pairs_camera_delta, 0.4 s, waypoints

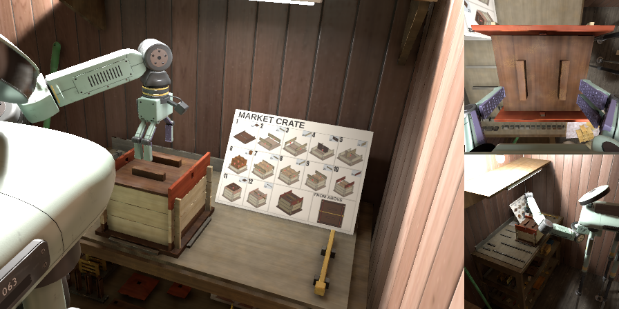R -196 -12 1041, -5 91 41, -34 37 -87, 120. Base. Camera 663, 6 -91 -41

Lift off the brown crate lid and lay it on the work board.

position x=-3 y=+45 z=+20 rotation rx=+0.0 ry=-0.2 rz=+0.6
